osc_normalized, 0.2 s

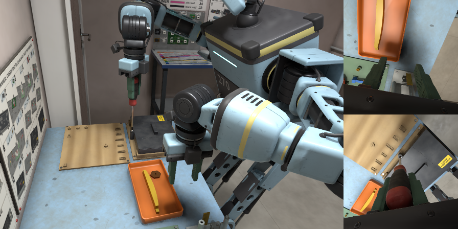R 464 -13 1043, 0 2 -100, -64 -77 -2, 29. L 394 317 959, 0 0 -100, -100 2 0, 51. Base. Camera 599 758 1399, -30 -82 -48, -95 29 9

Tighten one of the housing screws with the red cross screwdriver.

[0.004, 0.002, 0.025, 0.011, 0.013, -0.467, 1.00, 0.000, 0.000, 0.000, 0.000, 0.000, 0.000, 0.08, 0.000, 0.000, 0.000]
